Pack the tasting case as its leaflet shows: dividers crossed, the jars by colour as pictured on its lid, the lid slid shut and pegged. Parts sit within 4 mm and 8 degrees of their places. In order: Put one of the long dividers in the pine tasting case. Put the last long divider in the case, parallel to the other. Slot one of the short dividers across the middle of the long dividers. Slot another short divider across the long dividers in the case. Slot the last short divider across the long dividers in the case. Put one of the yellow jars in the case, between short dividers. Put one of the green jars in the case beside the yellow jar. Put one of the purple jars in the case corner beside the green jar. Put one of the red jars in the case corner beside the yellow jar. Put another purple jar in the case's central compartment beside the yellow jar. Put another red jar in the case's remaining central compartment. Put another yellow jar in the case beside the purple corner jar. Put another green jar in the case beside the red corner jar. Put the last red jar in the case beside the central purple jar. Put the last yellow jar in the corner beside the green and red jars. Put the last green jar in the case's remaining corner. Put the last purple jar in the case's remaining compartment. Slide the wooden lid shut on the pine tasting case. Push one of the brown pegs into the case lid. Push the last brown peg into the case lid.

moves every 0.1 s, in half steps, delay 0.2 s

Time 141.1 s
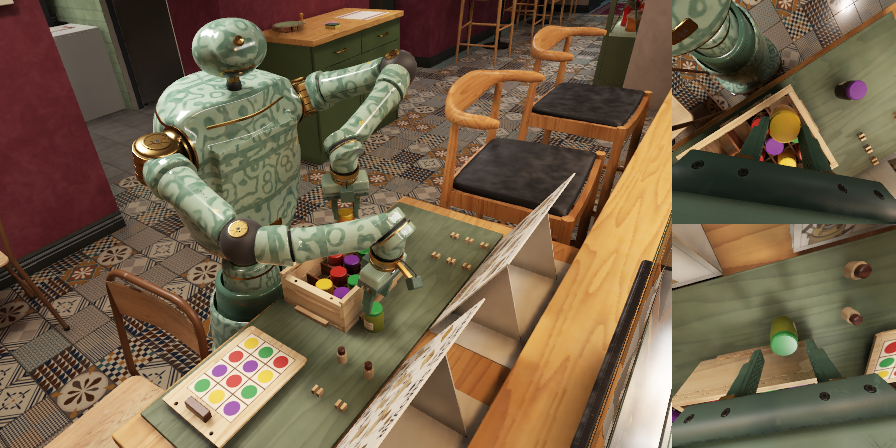C533 R509683441483598510438497421058e445628434 L494662504499598521600499509041e534582549

R498500502 L500554502
R500510502 L500566500
R502520500 L500566500
R502524502 L498560502
R500524502 L498552502
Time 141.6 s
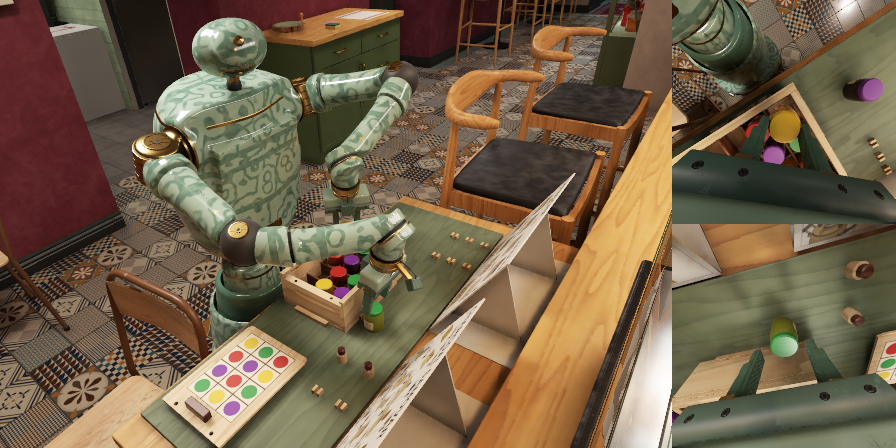C533 R509684441483598510438497421058e445629434 L494673504499598522600499509041e535589546

R500520502 L500544502
R500512500 L500534502
L500518502
L500504500
hold
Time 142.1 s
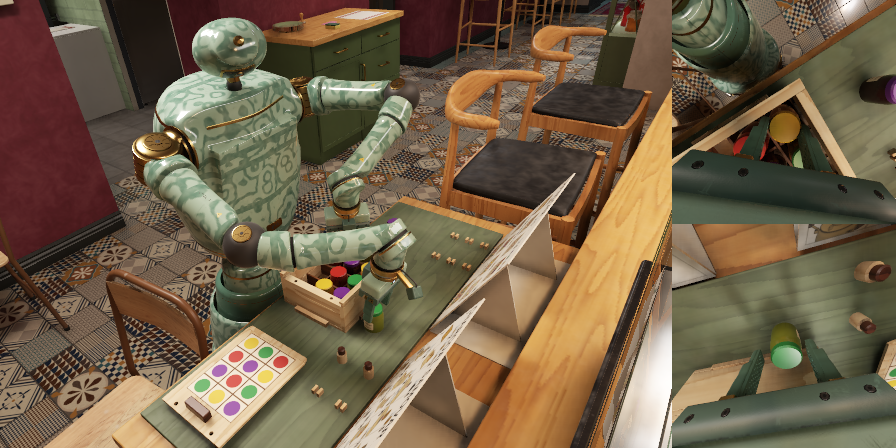C533 R510689441483598510438497421058e446632436 L494686505499598522600499509041e536598544

R500500500500500500460 L498500500500500500515
R500500500500500500460 L498500502500500500505
R498500500500500500460 L500500502
R498500502500500500490
R498500502500500500490
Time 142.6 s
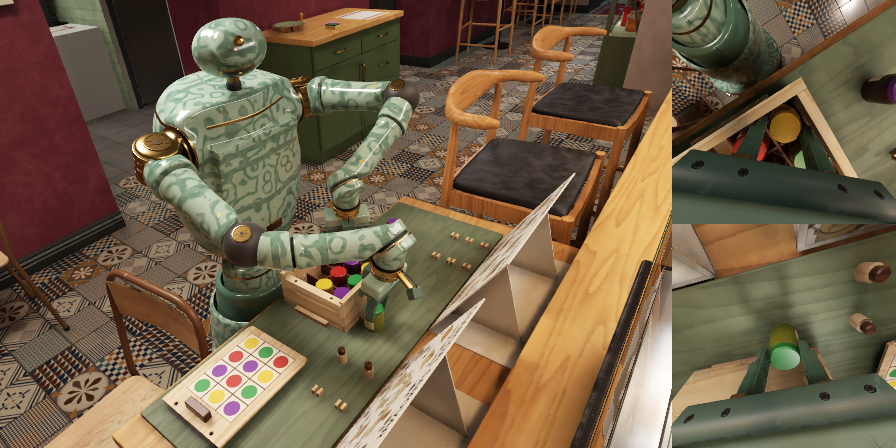C533 R510690441483598510438497421041e446632436 L494686505499598521600499509046e536599544

R500500502500500500490
hold
hold
hold
hold
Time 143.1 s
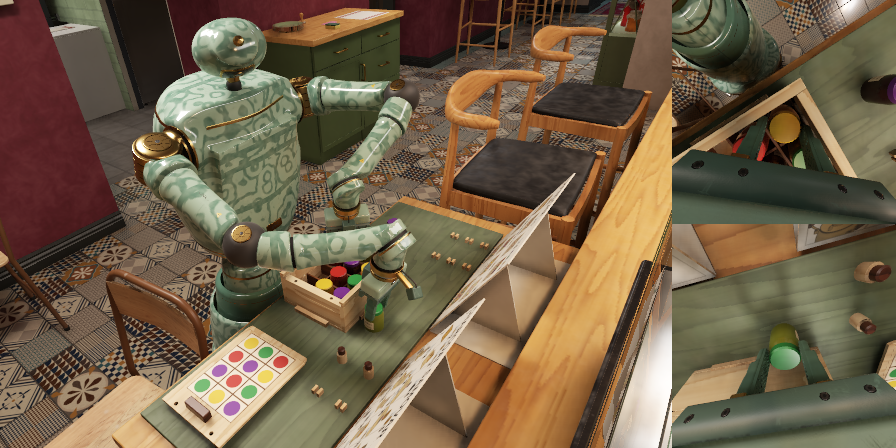C533 R510690441483598510438497421041e446632436 L494686505499598521600499509046e536599544

R498466500 L500466500
R498432500 L500436500
R498404500 L500428502
R498398502500498502500 L505440507500500500512
R493402505500490502500 L530458523
R482414514500480500500 L556480541
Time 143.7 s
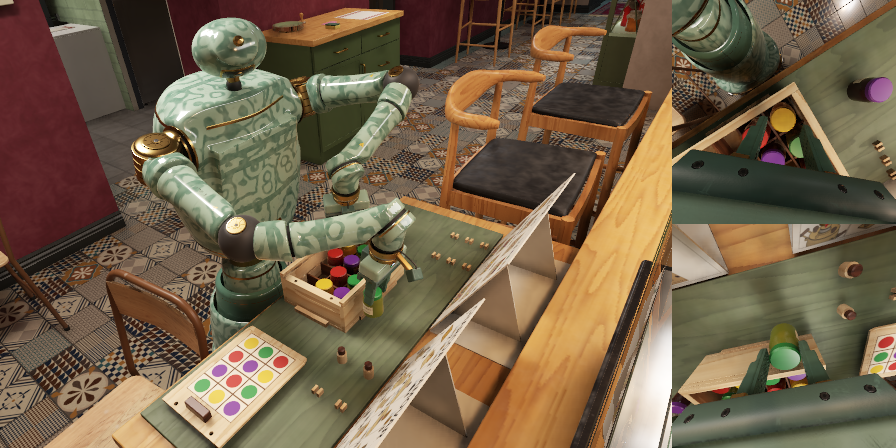C533 R509672441484598509439497421041e446623432 L495673505499598521600499509051e536589547

R464432531500472500500 L574498554
R445454543502466502500 L579510559e530520585
R434474549502464502500 L582520562
R431488552502464502500 L580526561
R428496555502464502500 L575528556
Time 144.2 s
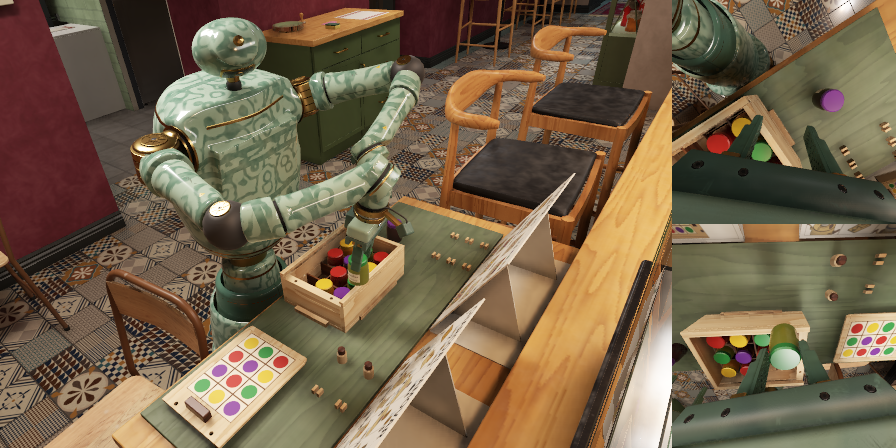C533 R501658448482598505458497409041e442614427 L512672517498598521600500509058e542589563

R428502555502464502500e475492482 L563530547
R428508554502464502500e479494485 L544528532
R429512552502466500500 L524524520
R433518551502466500500 L510514508500500498500
R440520546500468502500
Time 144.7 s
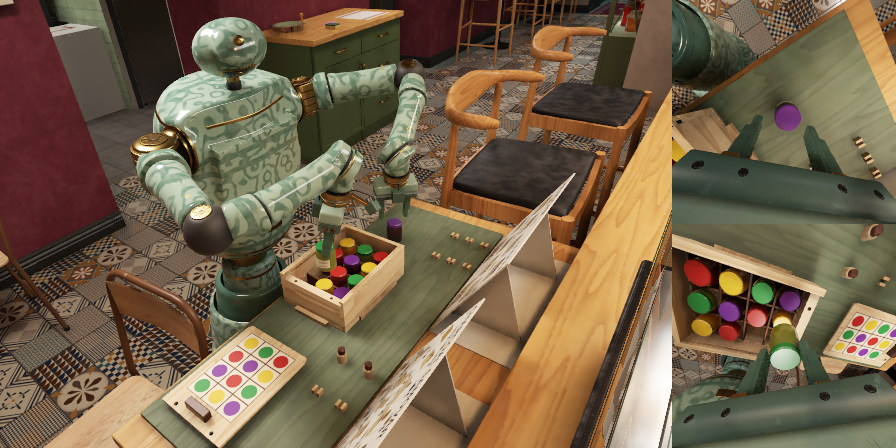C533 R483658463481598499489497401041e435613422 L528679528498598521600500509058e546596581

R456518533500476502500
R470516522502484500500
R485510511502492500500
hold
hold
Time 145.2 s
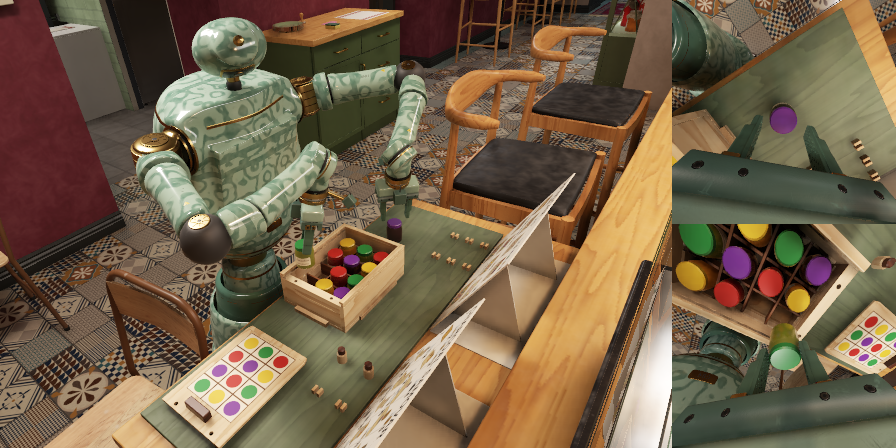C533 R471663472482598496511498401041e432617421 L529681529499598521600499509058e546598582

R500526502 L500500502
R500554500 L500502502
R500566500 L498512500
R500564500 L498522500
R500560502e489560514 L498526500
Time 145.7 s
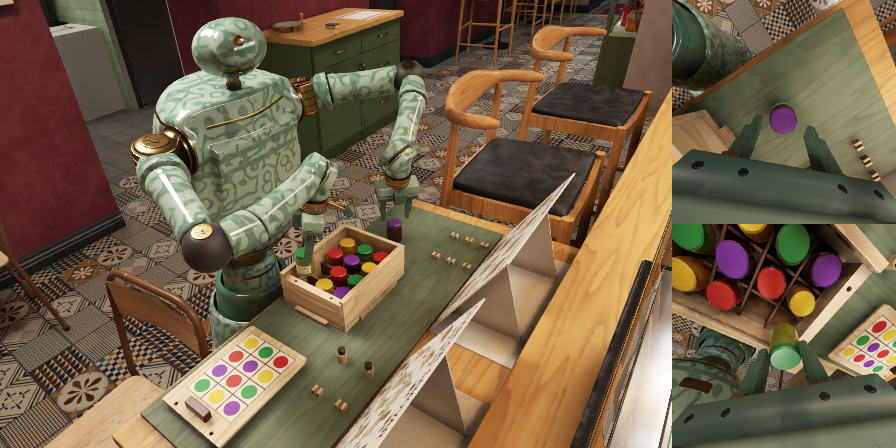C533 R471673472481598495512498401041e431625422 L529682529499598521600499509058e546598582

R500554502 L500526500
R498546500 L500520500
R498536500 L500512500
R500520500
hold
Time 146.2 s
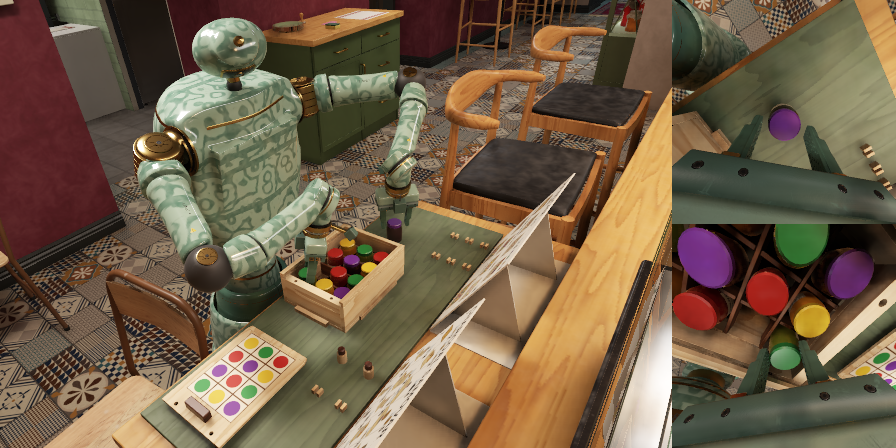C533 R471686472481598496512498401041e429637425 L529687529499598521600499509058e546602581

hold
R500500502498500500515 L500500500500500500460
R500500502498500500505 L498500502500500500460
L498500502500500500460
R498500500 L500500502500500500490
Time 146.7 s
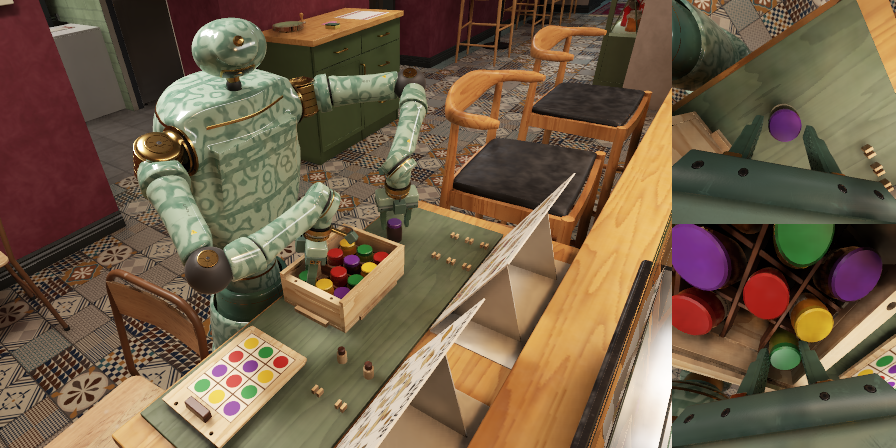C533 R471688472481598495512497401054e428638425 L529688529499598521600499509042e546602580

L500500500500500500490
L500500500500500500490
hold
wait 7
R498468500 L495462497
R497438497500500500496 L486422489
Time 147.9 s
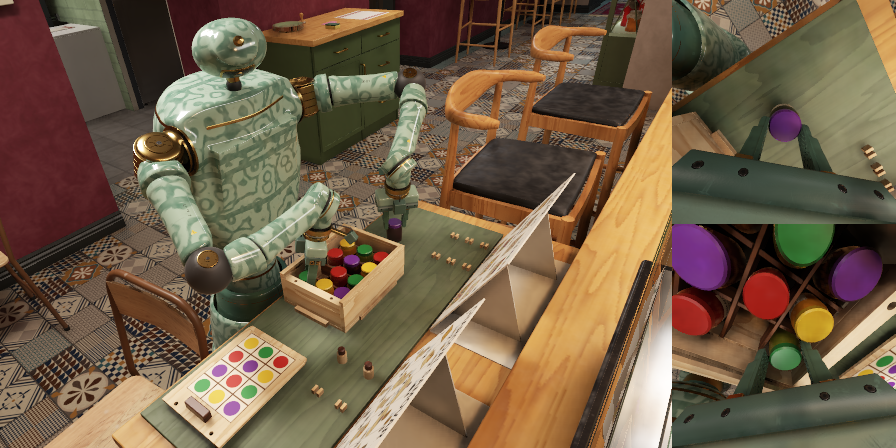C533 R471688472481598495512497401046e428638425 L529688529499598521600499509041e546602580

R491434486500504498500 L469406475
R482450471500510498500 L454412461
R466468443499516496500 L441424446
R452484422499522496500e409490459 L431438435
R443494409499524496500e390502463 L422452429
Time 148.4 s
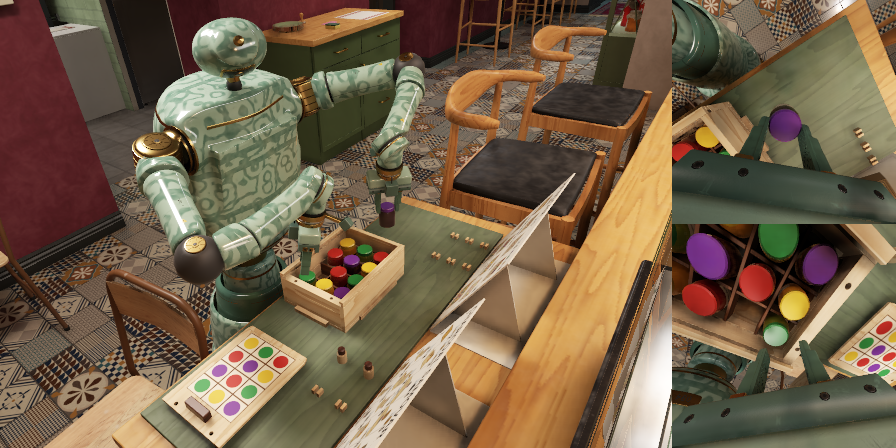C533 R469675467483598496507497400042e427628421 L522669522499598521600499509041e545591577

R442502405497524495500 L418464428
R444506405497524493500 L416476428
R444508405497524493500 L414482425
R443512407497524495500 L415490423
R441516407497524495500 L415496423
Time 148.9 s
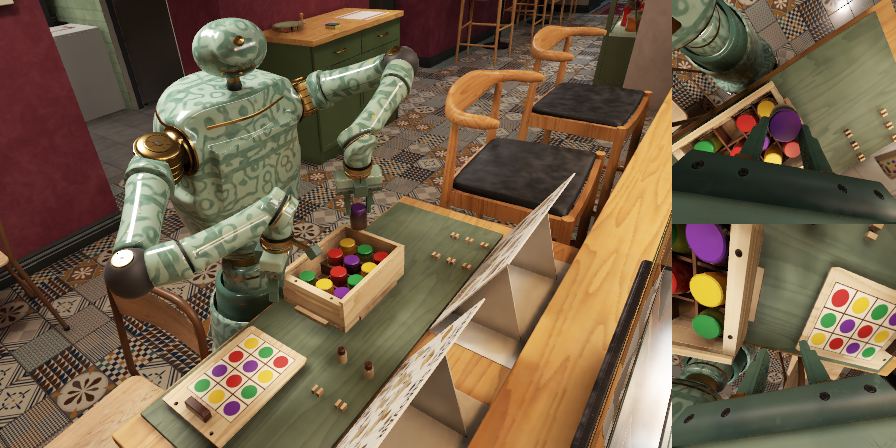C533 R452675440488599498483496402042e392627412 L498659502499598522600499509041e534580549

R443516407497524493500 L419504430
R443516407497524493500 L430510439
R445516406497524493500 L449514456
R448518404497524493500 L468518470
R447520406497524495500 L485512484
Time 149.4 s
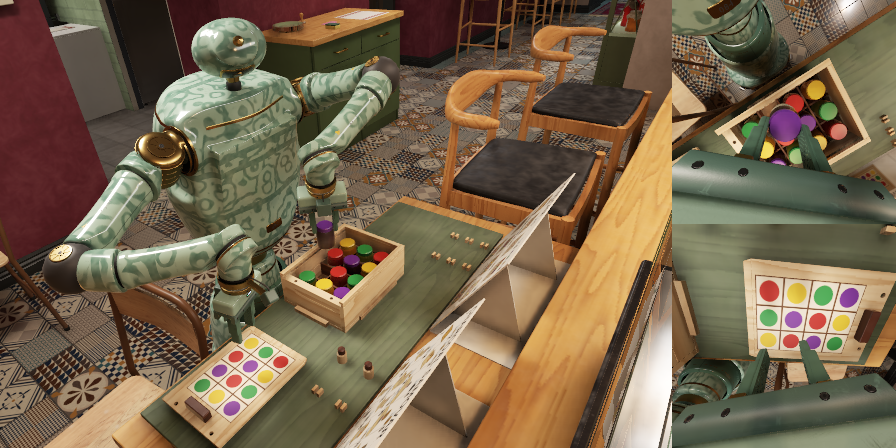C533 R436680414493600499460496408042e367622415 L478660485499598522600499509041e520582529

R447522408495524495500 L497504495
R450524415495522493500
R456524424497520493500
R468524443499516496500
R478520462498512498500
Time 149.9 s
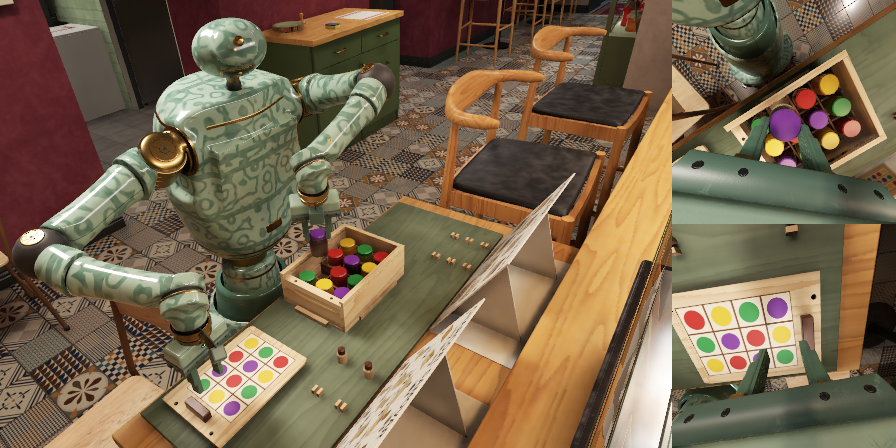C533 R424685393498600497444497417042e358618418 L477662483499598521600499509041e518584527

R489512485
hold
hold
hold
hold
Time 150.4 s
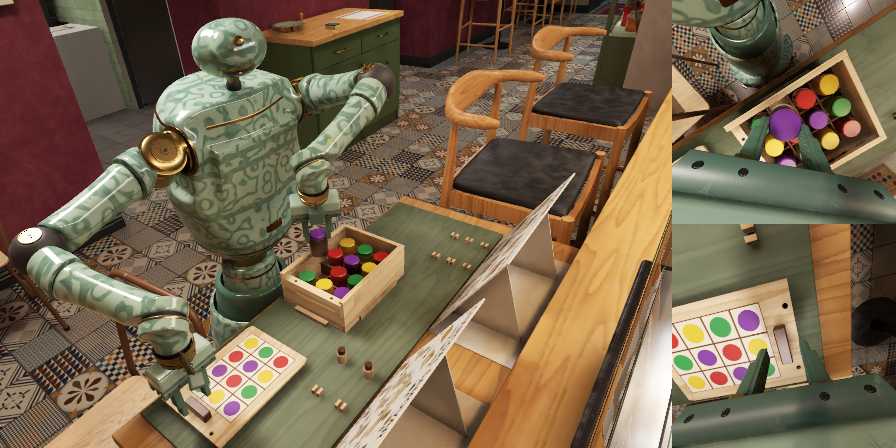C533 R420689386499600497438497422042e356617419 L477662483499598521600499509041e518584527

hold
hold
R502498502
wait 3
L500526500
R500502502 L500552500
R500512502 L500566500
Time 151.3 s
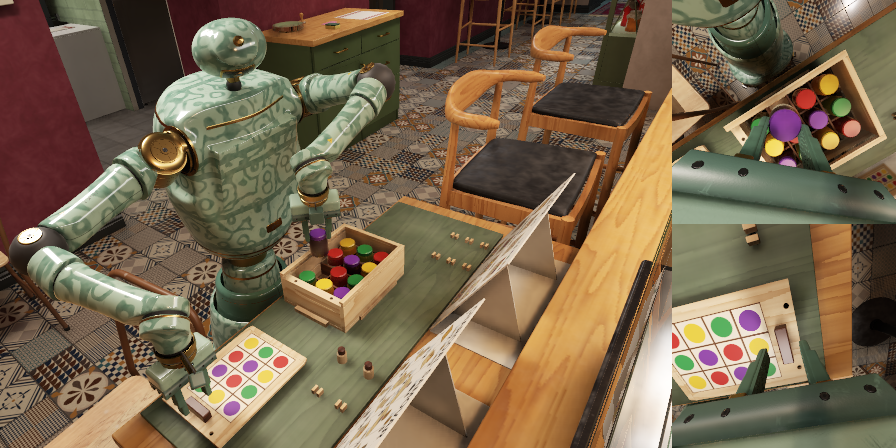C533 R420689386499600497438497422042e356617419 L477662482499598521600499509041e518585526

R499522504 L502564498
R499528504498500500500 L500560500
R500528502 L500554500
R498520502 L498544500
R498512502 L498534500
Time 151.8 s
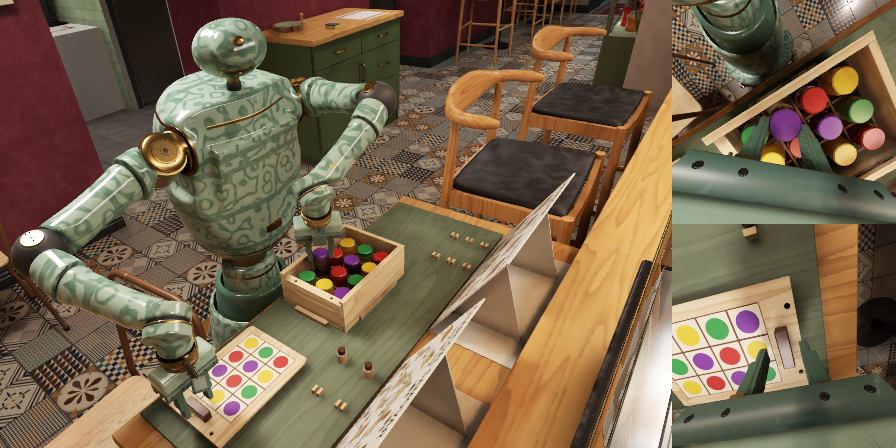C533 R420693387499600497438497422042e357618419 L477678482499598522600499509041e519594524

L500520502
R500500500 L500506502
hold
R500498500500500500460 L500502502500500500514
R500498500500500500460 L500502502500500500505
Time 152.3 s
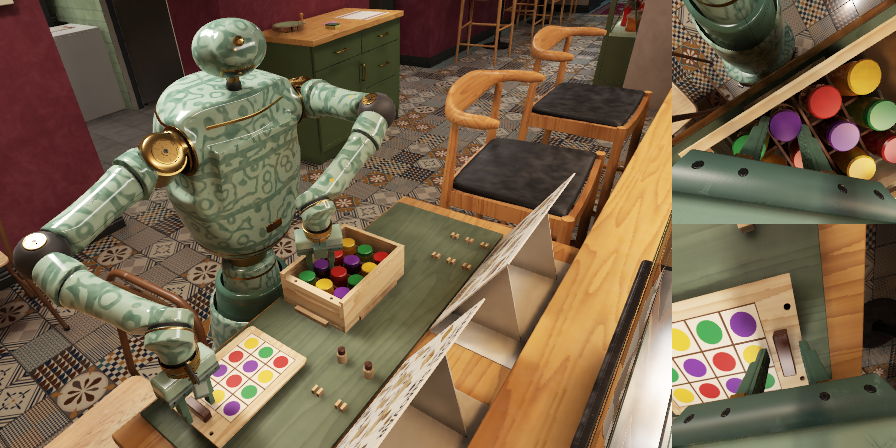C533 R420696387499600496438496422042e357620419 L477686482499598521600499509041e518600522

R500498500500500500467
hold
L500498500
hold
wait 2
R503466507500502500500 L500470500
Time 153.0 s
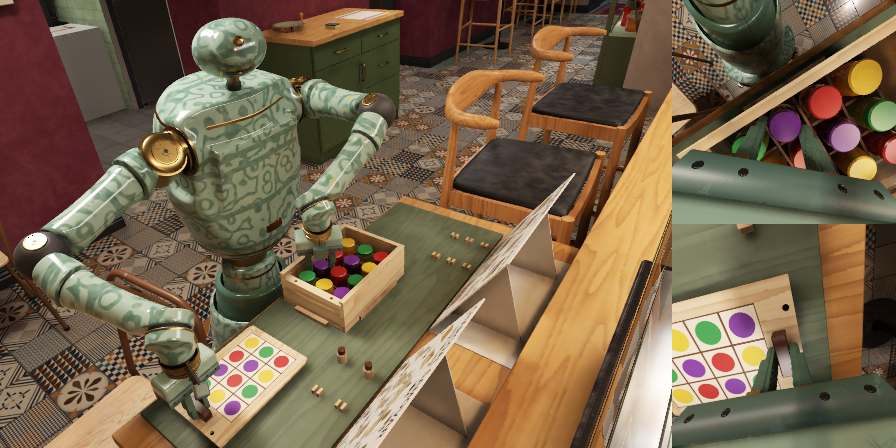C533 R420696386499600496438496422017e357620419 L477686482499598521600499509046e518600522

R507432514 L502440502
R518416529500504500500 L508434510498500500500
R531420546 L520444521496500499500
R544432561502504500500 L540458540494500501500
R549446573502506500500 L561470559494500501500
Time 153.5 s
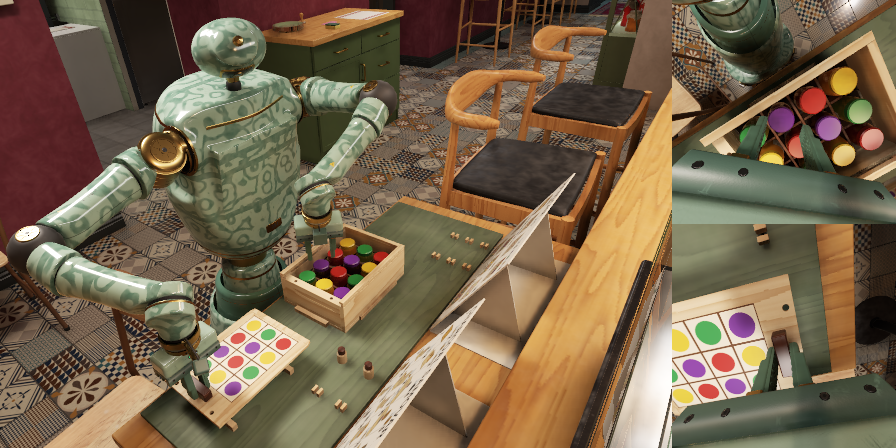C533 R423681392499600495436496423017e356615419 L479674484500598520600499509046e521591526

R549464573 L570480569492500498500
R545480565502502500500 L572486572492500498500
R534496551502502500500 L573492574494500499500
R521504533 L573498576494500499500
R511504517 L573500576492500498500
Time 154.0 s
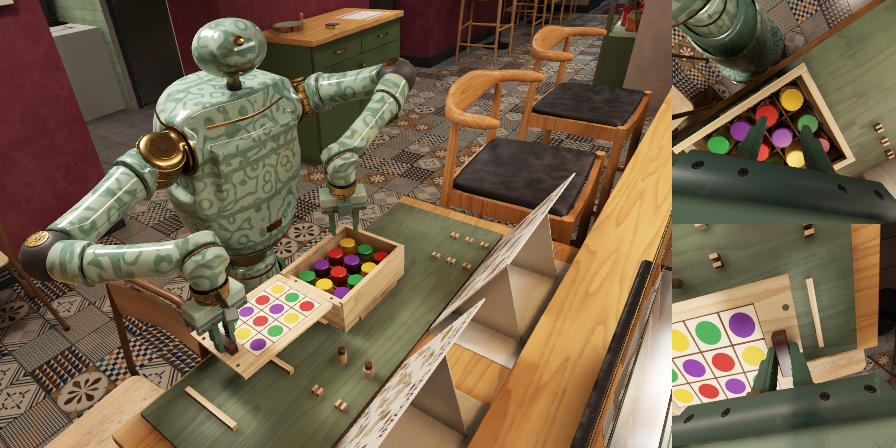C533 R435673408498600496434495425017e363619416 L497669501500599512600499509046e536586550

L572502574492500498500
L570506571492500498500
L570510571494500499500
L563510566494500499500
L553512557494500499500
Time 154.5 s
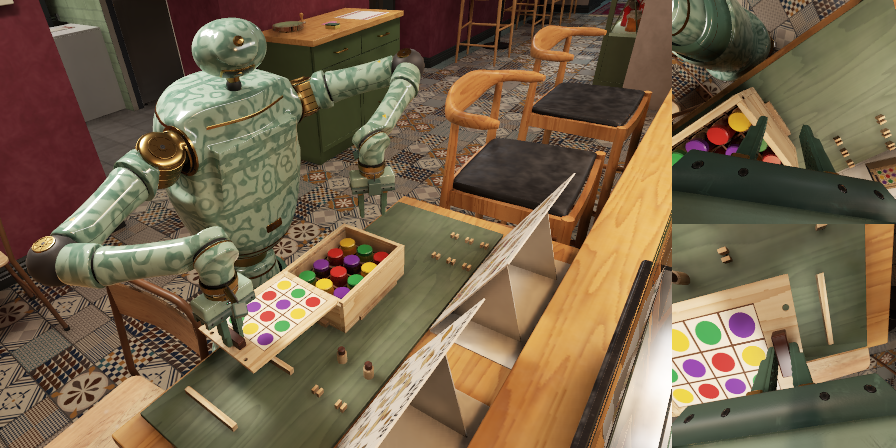C533 R436674410498600496434496425017e365620416 L516670520501600504600499509046e544589580

L539512544
L526514529498500498500
R500498500 L513510513
hold
L500498502
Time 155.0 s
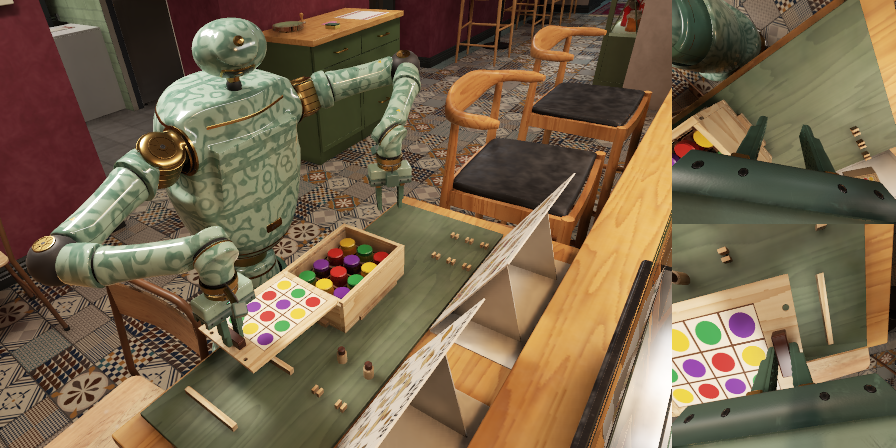C533 R436674410498600496434495425017e365620416 L526673530502600500600498509046e544594596

hold
R500500502500500498500
R500508502
R500518502
R500522502
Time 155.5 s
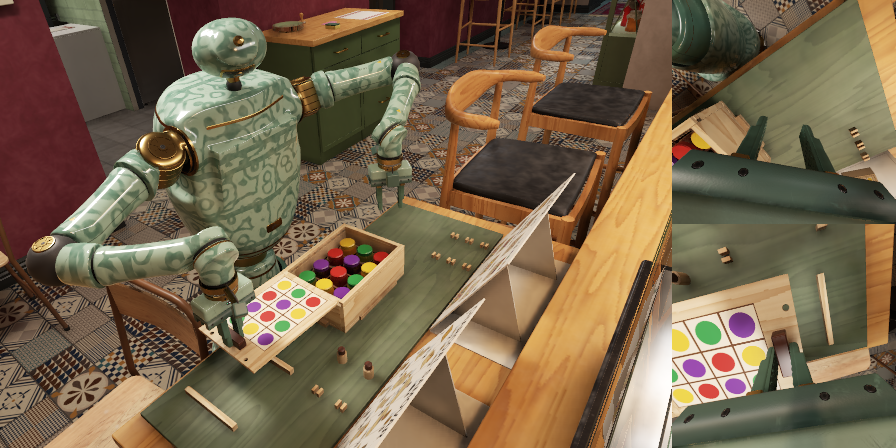C533 R436674410498600496434496425017e364620416 L526673530502600501600498509046e544594596

R500518500
R500512502
R500506502
R502502502500498500500
R504500501500496500500
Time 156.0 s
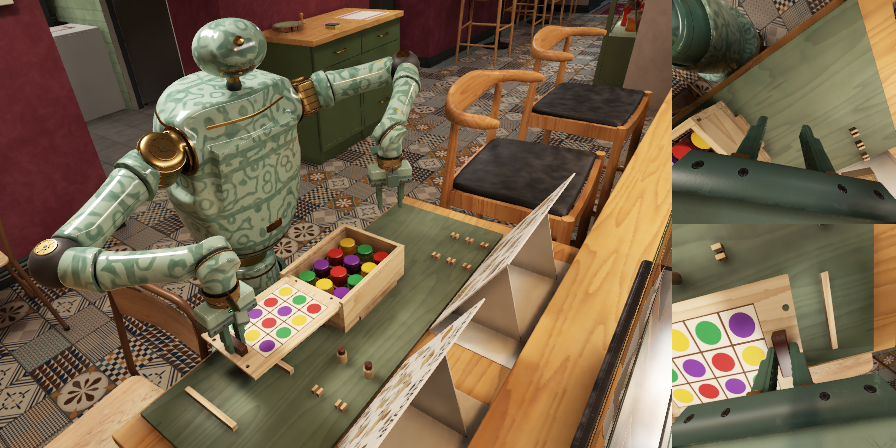C533 R437679411499600496433496425017e364622416 L526673530502600501600498509046e544594596

R508498502500494500500
R512498503500492500500
R515498505500494500500
R518500512
R524500528500498498500
